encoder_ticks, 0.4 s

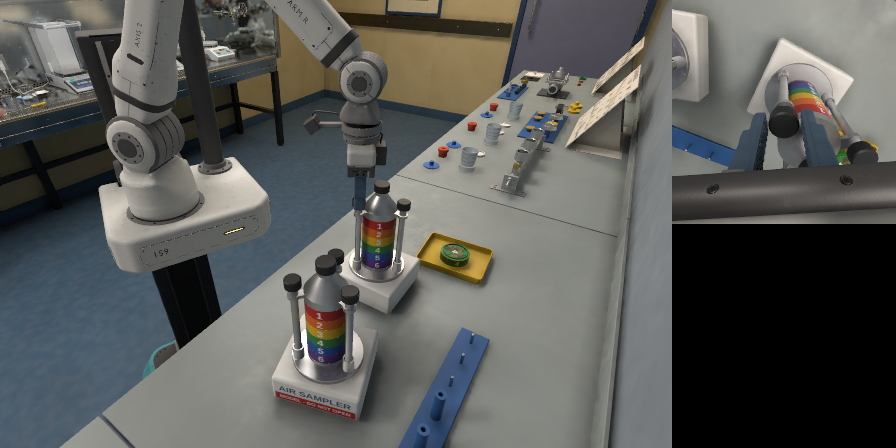R joints -46 17 118 0 45 169, 366 317 240, 0 0 -100, -84 54 0, 30. Torso joints 556. Base. Camera 895 -47 613, -72 42 -56, 51 86 0
1525,2239,3392,2050,2561,3968,30,556,0,0,2048

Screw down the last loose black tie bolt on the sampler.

1525,2233,3388,2050,2572,3741,30,556,0,0,2048
